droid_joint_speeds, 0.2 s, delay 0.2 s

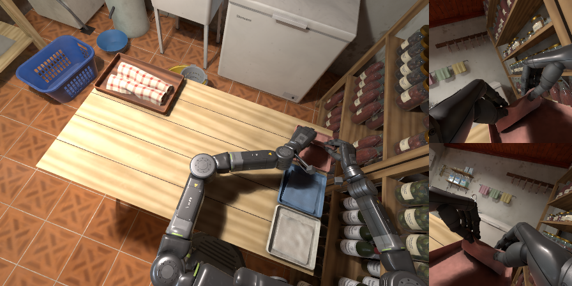R joints 120 36 -120 71 45 4 80, 769 -139 73, 47 50 -73, 74 23 63, 0, tips 15 37 126, 21 53 126, 3 52 127, -12 47 122, -27 49 109. L joints 100 14 -84 72 21 -41 82, 761 -60 75, 56 -38 -74, -77 8 -63, 0, tips 17 -38 126, 25 -51 126, 3 -52 126, -13 -47 122, -28 -49 110. Torso joints 149. Base. Camera 209 215 858, 38 10 -92, 46 -88 9

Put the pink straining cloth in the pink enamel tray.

[0.12, 0.07, -0.17, 0.21, 0.03, -0.07, 0.08, 1.00, 0.000, 0.000, 0.000, 0.000, 0.000, 0.000, 0.000, 0.000, 0.000, 0.000, 0.000, 0.000, 0.000, 0.000, 0.000, -0.06, 0.05, 0.01, 0.21, 0.07, -0.17, 0.03, 1.00, 0.000, 0.000, 0.000, 0.000, 0.000, 0.000, 0.000, 0.000, 0.000, 0.000, 0.000, 0.000, 0.000, 0.000, 0.000, 0.000, 0.000, 0.000, 0.00]
